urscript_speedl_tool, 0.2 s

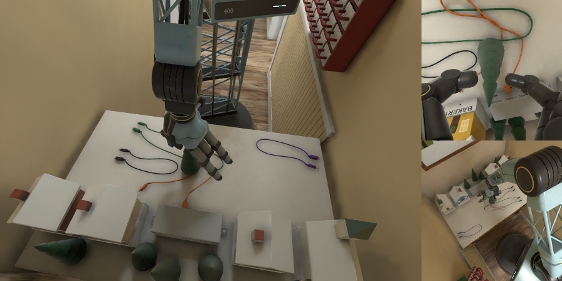R -57 536 306, 0 100 0, 86 0 -50, 40, tips 0 -33 158, 30 125 157, 0 31 160, -30 123 159. Base. Camera 676, 2 84 54, 100 -2 0

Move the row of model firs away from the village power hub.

speedl(in_tool([0.001, -0.002, 0.003, -0.01, 0.02, 0.02]), a=5)
rq_move(191)
set_thumb([0.000, 0.009, 0.000])
set_index([0.000, 0.000, 0.000])
set_middle([0.000, -0.011, 0.000])
set_ring([0.000, 0.000, 0.000])
set_base([0.000, 0.000, 0.00])
